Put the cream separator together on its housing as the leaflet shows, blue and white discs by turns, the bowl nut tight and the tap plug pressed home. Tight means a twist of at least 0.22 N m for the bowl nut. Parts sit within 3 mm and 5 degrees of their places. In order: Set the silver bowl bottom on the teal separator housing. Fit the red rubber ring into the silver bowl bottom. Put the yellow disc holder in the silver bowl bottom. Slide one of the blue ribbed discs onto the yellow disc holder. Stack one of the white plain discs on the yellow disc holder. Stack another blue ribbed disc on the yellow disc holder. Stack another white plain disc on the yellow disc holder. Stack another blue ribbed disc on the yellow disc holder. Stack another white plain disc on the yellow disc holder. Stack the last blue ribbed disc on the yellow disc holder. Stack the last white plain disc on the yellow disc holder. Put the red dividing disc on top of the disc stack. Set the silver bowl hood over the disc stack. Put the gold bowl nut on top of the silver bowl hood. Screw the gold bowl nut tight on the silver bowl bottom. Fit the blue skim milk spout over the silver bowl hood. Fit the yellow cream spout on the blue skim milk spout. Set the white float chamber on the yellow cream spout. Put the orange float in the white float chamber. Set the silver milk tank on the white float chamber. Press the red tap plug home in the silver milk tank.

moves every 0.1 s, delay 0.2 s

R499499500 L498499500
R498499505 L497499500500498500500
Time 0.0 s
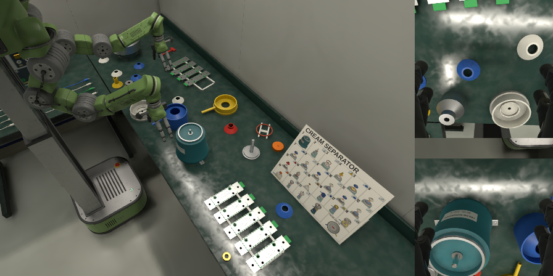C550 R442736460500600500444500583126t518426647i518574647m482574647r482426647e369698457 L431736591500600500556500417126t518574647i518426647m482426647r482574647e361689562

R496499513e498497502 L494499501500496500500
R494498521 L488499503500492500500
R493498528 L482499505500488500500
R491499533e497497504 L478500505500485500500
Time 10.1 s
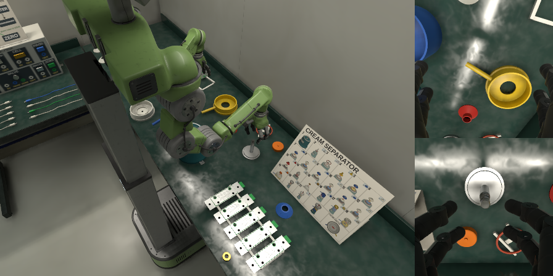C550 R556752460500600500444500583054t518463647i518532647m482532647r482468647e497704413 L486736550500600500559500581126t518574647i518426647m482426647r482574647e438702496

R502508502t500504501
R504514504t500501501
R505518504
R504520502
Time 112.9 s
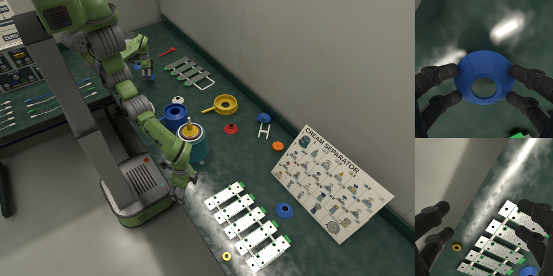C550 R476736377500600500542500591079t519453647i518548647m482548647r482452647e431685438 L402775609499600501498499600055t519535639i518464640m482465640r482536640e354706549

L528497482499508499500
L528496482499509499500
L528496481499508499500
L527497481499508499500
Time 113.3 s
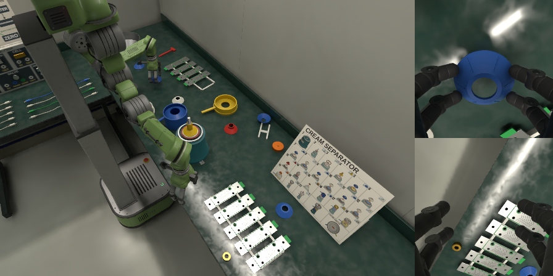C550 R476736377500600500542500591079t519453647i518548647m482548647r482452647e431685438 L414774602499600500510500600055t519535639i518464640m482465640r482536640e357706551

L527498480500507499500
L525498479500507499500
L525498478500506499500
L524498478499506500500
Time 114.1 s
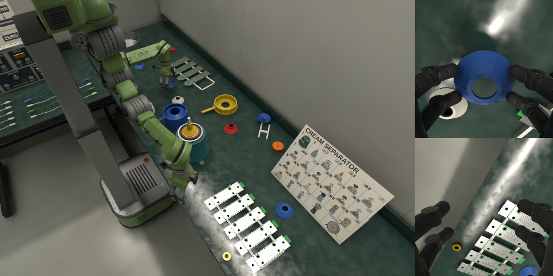C550 R476736377500600500542500591079t519453647i518548647m482548647r482452647e431685438 L437772584499600500529500596055t519535639i518464640m482465640r482536640e366705554

L522496476499506499500
L522497476499506500500
L523498476499506500500m500504500
L523498476500506499500
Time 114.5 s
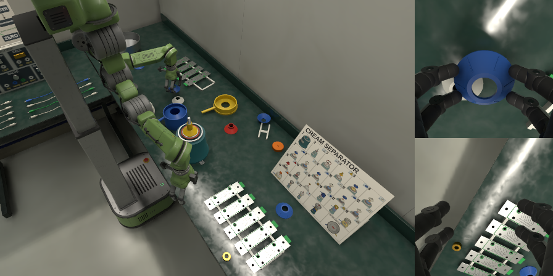C550 R476736377500600500542500591079t519453647i518548647m482548647r482452647e431685438 L447772574500600500538500593055t519535639i518464640m482465640r482536640e372704553

L522498475500506499500
L522498475499506499500m500504499
L520498476499506499500
L516498480500505500500
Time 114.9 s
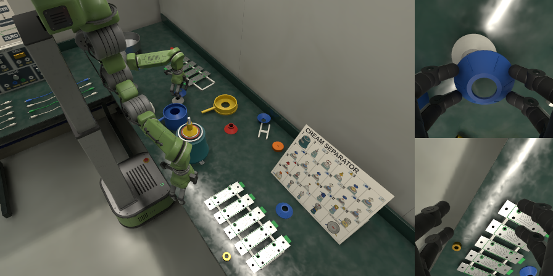C550 R476736377500600500542500591079t519453647i518548647m482548647r482452647e431685438 L457771564499600501545500589055t519535639i518464640m482465640r482536640e380703552

L512498485500503500500
L506499492
hold
hold
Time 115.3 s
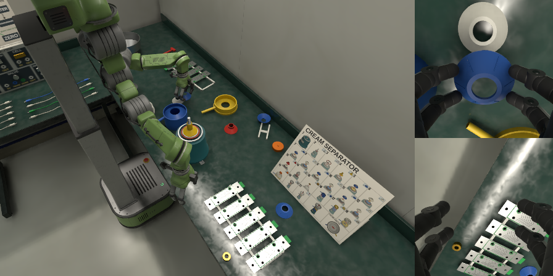C550 R476736377500600500542500591079t519453647i518548647m482548647r482452647e430685438 L464771556499600500551500586055t519535639i518464640m482465640r482536640e387700551

hold
hold
L501491497500501499500
L503483493500502499500
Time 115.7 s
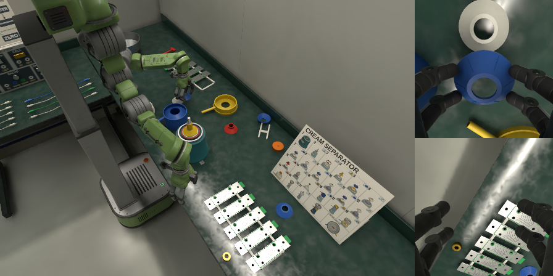C550 R476736377500600500542500591079t519453647i518548647m482548647r482452647e430685438 L463771556500600500551500586055t519535639i518464640m482465640r482536640e387700551

L505476490500503500500
L505475489500503501500
L506473489500503500500
L505474488500503500500
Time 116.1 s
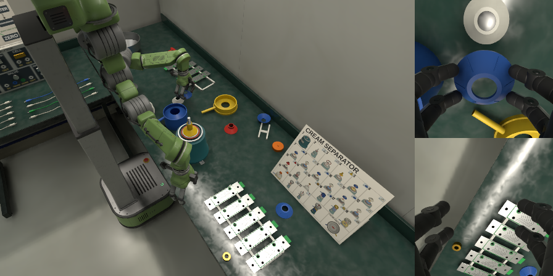C550 R476736377500600500542500591079t519453647i518548647m482548647r482452647e430685438 L465764553500600500553500585055t519535639i518464640m482465640r482536640e387700550

L504474486500503500500
L504475484500503500500
L503477482500503500500
L503477480499504500500
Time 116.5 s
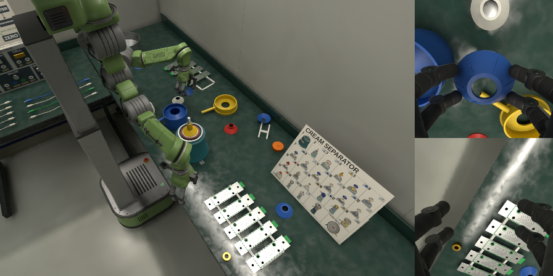C550 R476736377500600500542500591079t519453647i518548647m482548647r482452647e430685438 L468753547501600500557499582054t519535639i518464640m482465640r482536640e390697548

L502478476499504500500
L502479474500504500500
L501481471500505501500
L501482470500505501500
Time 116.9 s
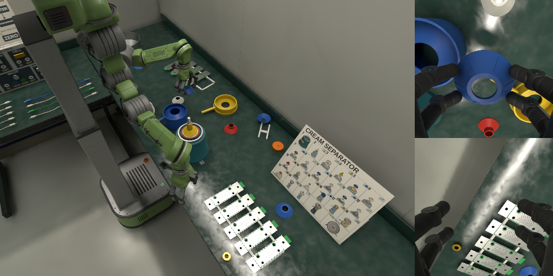C550 R476736377500600500542500591079t519453647i518548647m482548647r482452647e430685438 L469744538501600500561500579054t519535639i518464640m482465640r482536640e393694545

L501483469500504500500
L502483469500504500500
L501483469499504500500
L501483469499504500500
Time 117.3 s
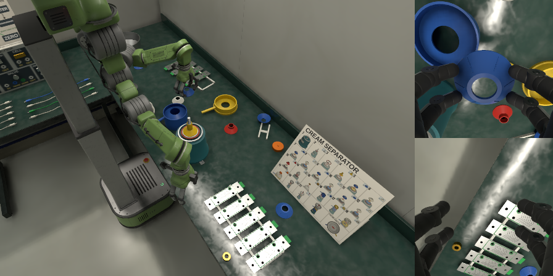C550 R476736377500600500542500591079t519453647i518548647m482548647r482452647e430685439 L471737526500600501566499575054t519535639i518464640m482466640r482536640e396691541

L501483469500504500500
L501484468500504500500
L501484468499504500500i500506498m500505498r500493498
L500485468499504500500t500499499i500502498m500503498r500497498
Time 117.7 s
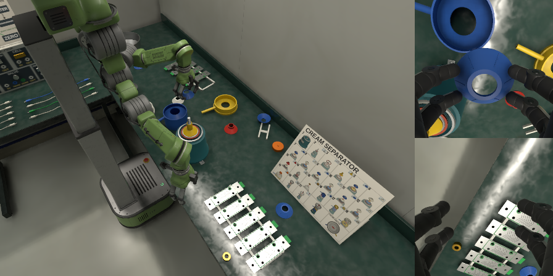C550 R476736377500600500542500591079t519453647i518548647m482548647r482452647e430685439 L472730512500600501570500571049t519533639i518468639m482467640r482533640e399687535

L500485469500505500500t500504499i500493498m500494498r500507498
L500486469500505500500t500503499i500495500m500495500r500505500
L500487469500504499500t500504499i500494499m500494499r500506499
L500490470500504499500r500503499
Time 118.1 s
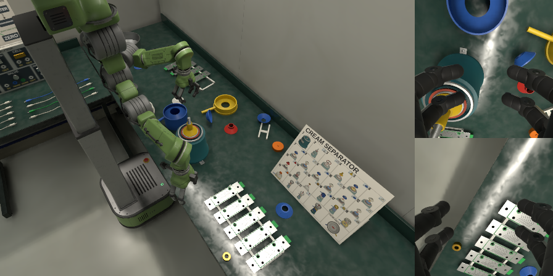C550 R476736377500600500542500591079t519453647i518548647m482548647r482452647e430685439 L473724499500600500575500566050t519534638i518468637m482468638r482532638e403682529

L501492474499503500500
L501493477499502500500
L501494479500502500500
L500495480500502500500
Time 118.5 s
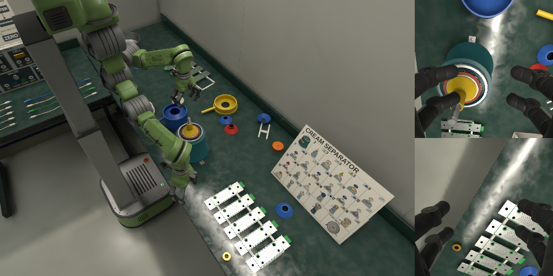C550 R476736377500600500542500591079t519453647i518548647m482548647r482452647e430685439 L474721487500600500578500563057t519537637i518464637m482464637r482536637e406677522

L500497479500502500500
L501498479500502500500
L501499479500503500500
L501499480
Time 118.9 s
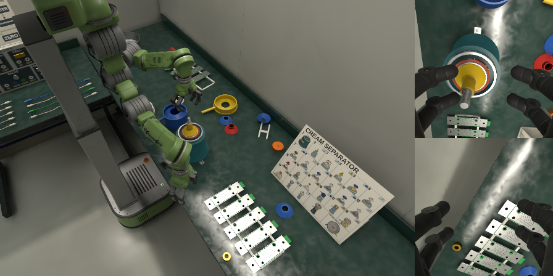C550 R476736377500600500542500591079t519453647i518548647m482548647r482452647e430685439 L475719478499600501580500560057t519537637i518464636m482464637r482536637e409673517

L500500480499502500500
L500500481500502500500
L500499482500502500500
L500499484
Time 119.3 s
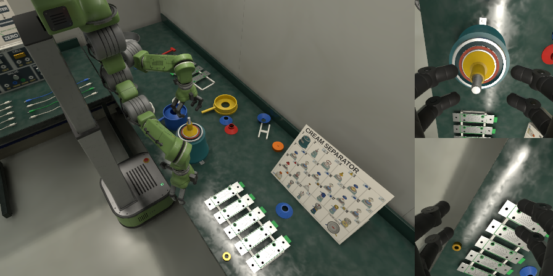C550 R476736377500600500542500591079t519453647i518548647m482548647r482452647e430685439 L476720470498600501582501558057t519537637i518464636m482464637r482536637e412669511

L499499490499501499500
hold
hold
L499498502500500500500
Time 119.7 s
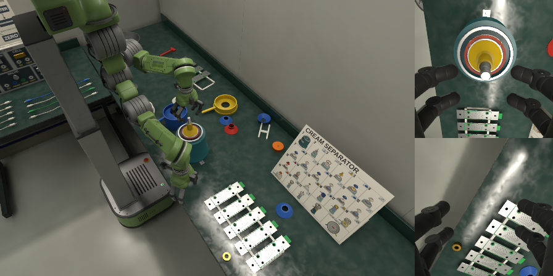C550 R476736377500600500542500591079t519453647i518548647m482548647r482452647e430685439 L476720464499600501583500556057t519537637i518464636m482464637r482536637e414665507

hold
hold
hold
hold
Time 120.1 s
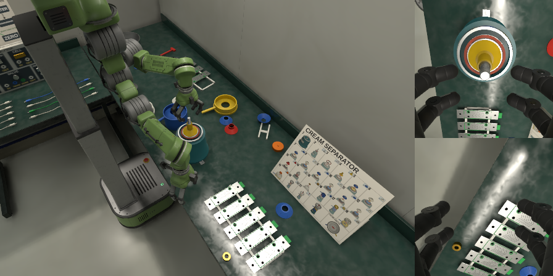C550 R476736377500600500542500591079t519453647i518548647m482548647r482452647e430685439 L476719464499600501583500556057t519537637i518464636m482464637r482536637e414665507

L497499501
hold
hold
hold
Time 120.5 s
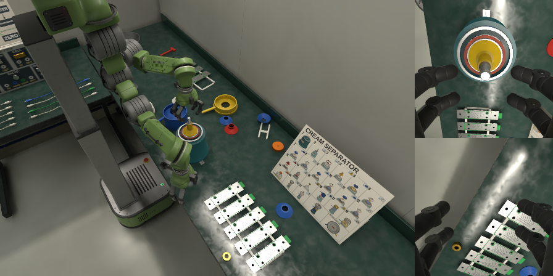C550 R476736377500600500542500591079t519453647i518548647m482548647r482452647e430685439 L476719464499600501583500556057t519537637i518464636m482464637r482536637e413665507

L498500508500499500500t500501502i500497503m500497503r500503503
L498501518500498500500t500503504i500496505m500496505r500504505
L498501531500497500500
L497501541500496499500
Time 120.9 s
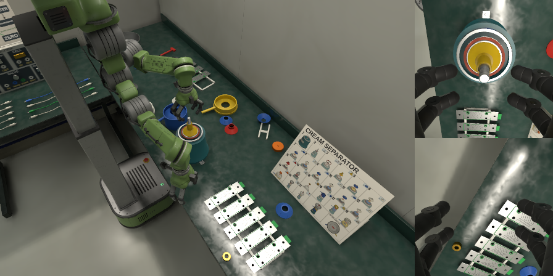C550 R476736377500600500542500591079t519453647i518548647m482548647r482452647e430685439 L476719466499600501582500557060t519538638i518462638m482462639r482538638e413666508

L495503549500495500500i500500501
L494504552500494500500
L495503553500494500500t500501501
L496502554501494500500
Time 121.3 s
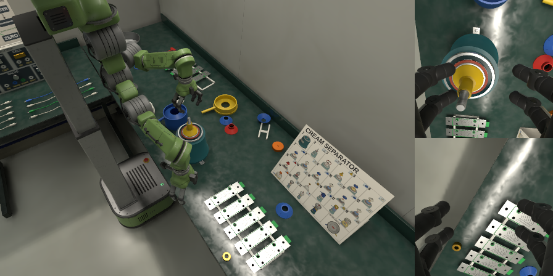C550 R476736377500600500542500591079t519453647i518548647m482548647r482452647e430685439 L475721483499600500579500562064t519540641i518460642m482459642r482541642e409674517

L497503554501494501500
L497504554501494501500
L496505554501494500500
L495505553500494500500
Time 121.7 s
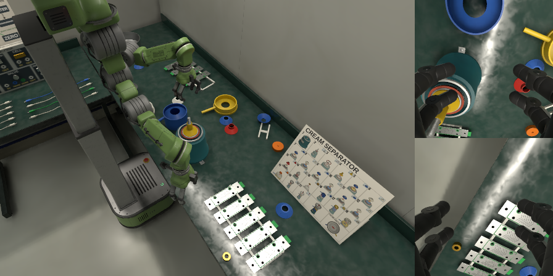C550 R476736377500600500542500591079t519453647i518548647m482548647r482452647e430685439 L474722505500600500573500568065t519541642i518460642m482459642r482541642e404680529

L494504553500494500500
L493504552501494500500
L491506551501494500500
L490508551501494500500
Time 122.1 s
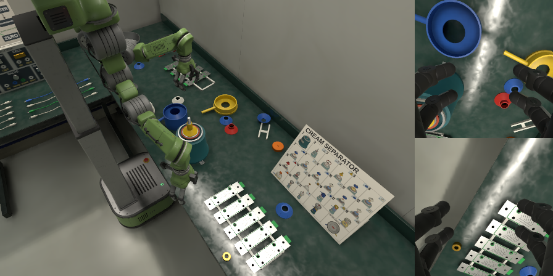C550 R476736377500600500542500591079t519453647i518548647m482548647r482452647e430685439 L472724527500600499567500574065t519541642i518460642m482459642r482541642e400684539

L487510550501493500500
L484512548500491500500
L480514547500490500500
L478515546501490500500
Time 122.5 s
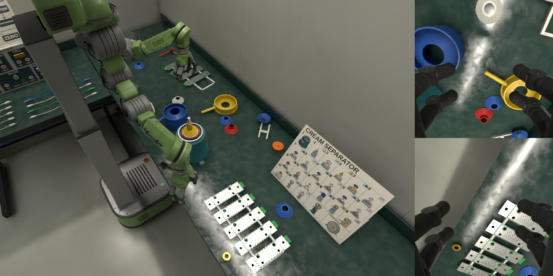C550 R476736377500600500542500591079t519453647i518548647m482548647r482452647e430685438 L468728548500600500559500580065t519541642i518460642m482459642r482541642e394687547

L475516544501490500500
L474516543501490500500
L473516543501490501500
L474516542500491501500
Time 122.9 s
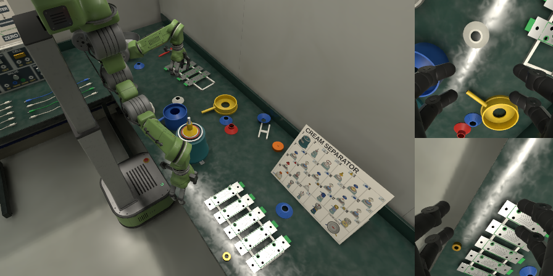C550 R476736377500600500542500591079t519453647i518548647m482548647r482452647e430685438 L459734567501600500547500588065t519541642i518460642m482459642r482541642e386692553

L474516542500491500500
L473516542501490500500
L473517543501490500500
L474517543501490500500
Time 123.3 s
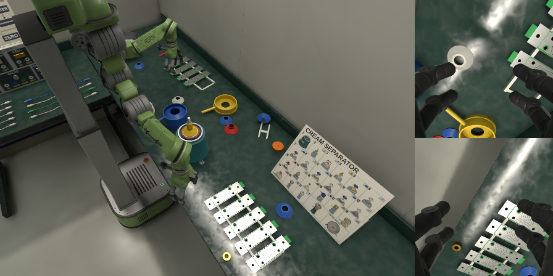C550 R476736377500600500542500591079t519453647i518548647m482548647r482452647e431685438 L448741584500600499535501594065t519541642i518460642m482459642r482541642e379696557

L474517544501490500500
L474516545501490500500
L474516544501490500500
L474516543501490500500
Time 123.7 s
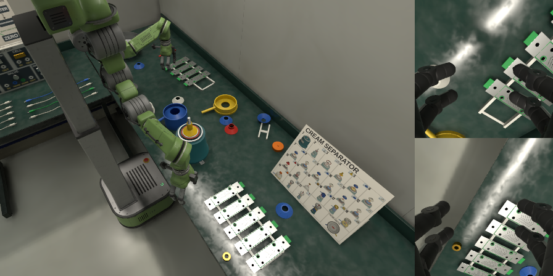C550 R476736377500600500542500591079t519453647i518548647m482548647r482452647e431685438 L437748602500600500520500598065t519541642i518460642m482459642r482541642e374699561

L472516541500490500500
L470516538500491500500
L471514533501492500500
L473512527501493500500
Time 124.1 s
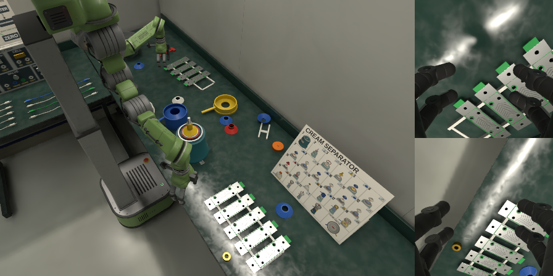C550 R476736377500600500542500591079t519453647i518548647m482548647r482452647e431685438 L426755620500600499506501600065t519541642i518460642m482459642r482541642e372700566

L474510523501494500500
L473510520501494501500
L472511519501494501500
L472511518501494500500
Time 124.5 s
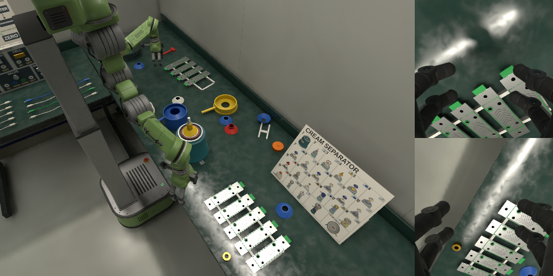C550 R476736377500600500542500591079t519453647i518548647m482548647r482452647e431685438 L415760631501600499497501600065t519541642i518460642m482459642r482541642e370701569

L471511518501494500500
L471510518500494500500
L470510518500494500500
L470510518500494500500
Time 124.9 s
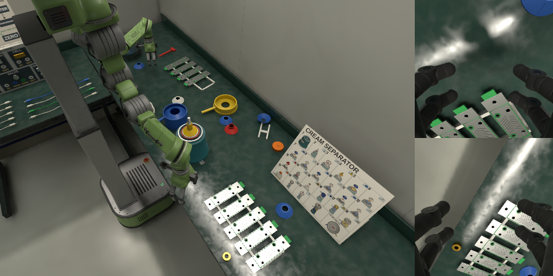C550 R476736377500600500542500591079t519453647i518548647m482548647r482452647e431685438 L404765638500600500488500599065t519541642i518460642m482459642r482541642e367701571

L471511517501494500500
L472511518501494500500
L472511517501494501500
L472510518500494501500
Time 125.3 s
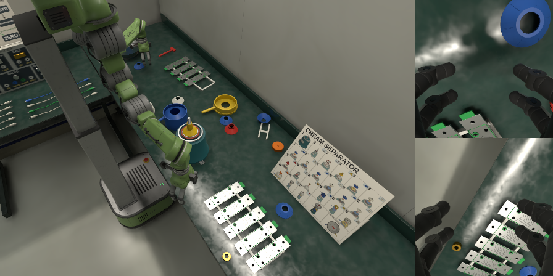C550 R476736377500600500542500591079t519453647i518548647m482548647r482452647e431685438 L392770646501600500479500598065t519541642i518460642m482459642r482540642e364701574

L471511517500494500500
L471510517501495500500
L476509513501496500500
L483506509500497500500
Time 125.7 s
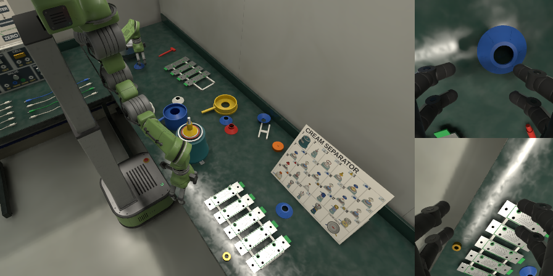C550 R476736377500600500542500591079t519453647i518548647m482548647r482452647e431685438 L380774653500600499471501596065t519541642i518460642m482459642r482540642e362701579

L490503505
L496501501501499501500
hold
L500499499
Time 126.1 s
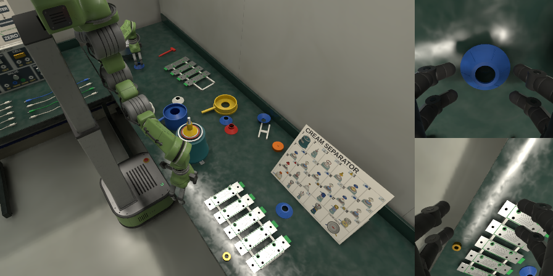C550 R476736377500600500542500591079t519453647i518548647m482548647r482452647e431685438 L374777657500600499468501595065t519541642i518460642m482459642r482541642e360700583

hold
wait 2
L500500499
hold
hold
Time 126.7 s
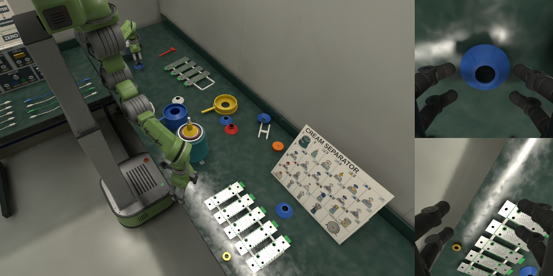C550 R476736377500600500542500591079t519453647i518548647m482548647r482452647e431685438 L374777656500600500467499594065t519541642i518460642m482459642r482541642e360700582

hold
L499500501
L500500503 B497499500
L502499505 B494497500
L504499507 B492496500
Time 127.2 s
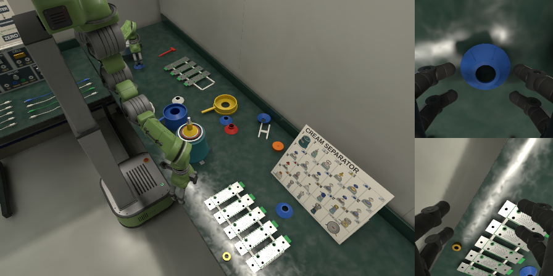C550 R476736377500600500542500591079t519453647i518548647m482548647r482452647e431685438 L375777657500600500467500594065t519541642i518460642m482459642r482541642e360700582

L504498508 B490495500
L506499511 B488494500
L507499512 B487493500
L507499513 B487493500
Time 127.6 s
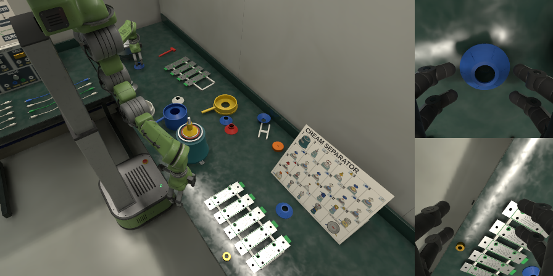C550 R474736374500600500542500591079t519453647i518548647m482548647r482452647e429685435 L374777657499600500467500594065t519541642i518460642m482459642r482541642e360699583

L507499513 B487493500
L506499512 B488494500
L505500510 B489495500
L504500508 B491496500
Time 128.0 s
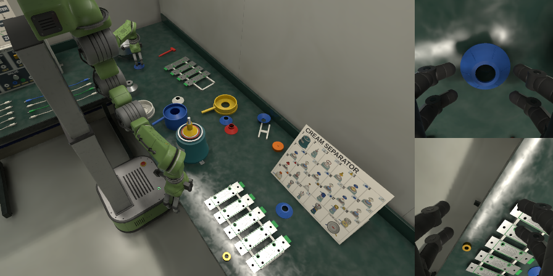C550 R471736368500600500542500591079t519453647i518548647m482548647r482452647e426685430 L375777656499600500467500594065t519541642i518460642m482459642r482540642e359695584

L502500506 B494497500
B497498500
L500500501
hold
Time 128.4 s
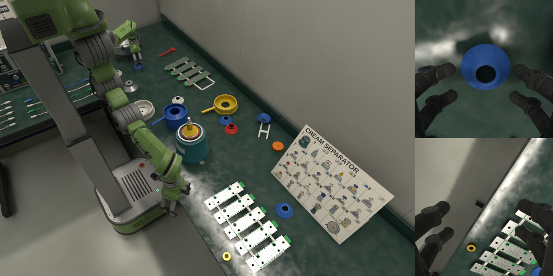C550 R469736365500600500542500591079t519453647i518548647m482548647r482452647e424685426 L374777656500600500467500594065t519541642i518460642m482459642r482541642e358693584

hold
hold
hold
hold
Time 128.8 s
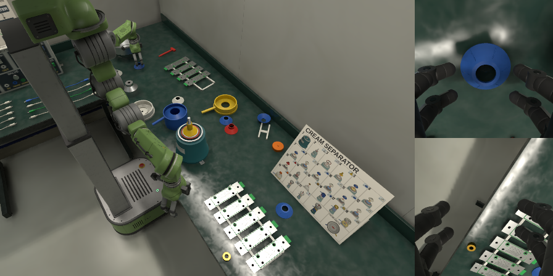C550 R469736365500600500542500591079t519453647i518548647m482548647r482452647e424685426 L375777656499600500467500594065t519541642i518460642m482459642r482541642e358693584

hold
hold
hold
hold
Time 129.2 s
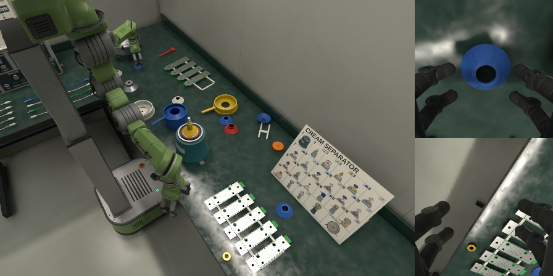C550 R469736365500600500542500591079t519453647i518548647m482548647r482452647e424685426 L375777656500600500467500594065t519541642i518460642m482459642r482540642e358693584

hold
L499504500
L498509500
L497511500
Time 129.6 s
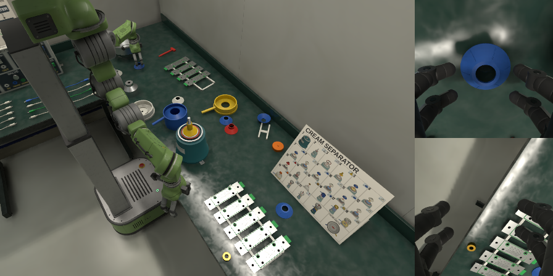C550 R469736365500600500542500591079t519453647i518548647m482548647r482452647e424685426 L375777656500600500467499594065t519541642i518460642m482459642r482541642e358693584

L497511501
L498511500
L498508500
L499506500
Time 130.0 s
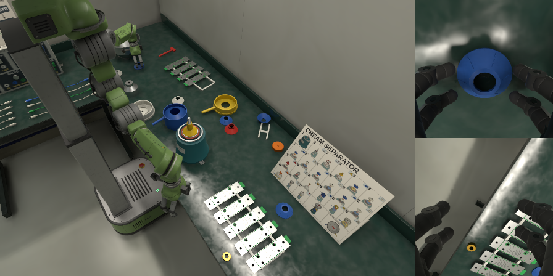C550 R469736365500600500542500591079t519453647i518548647m482548647r482452647e424685426 L374782657499600500467500594065t519541642i518460642m482459642r482540642e358692586

L499505500
L500504500
L500503500
L500503500
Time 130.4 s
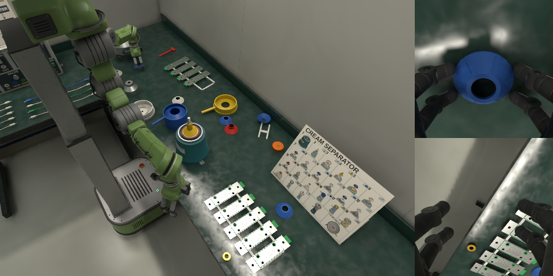C550 R469736365500600500542500591079t519453647i518548647m482548647r482452647e424685426 L374785657499600500467500594065t519541642i518460642m482459642r482541642e359691588

L499504499
L499505499
Lt499500500
Li500500501
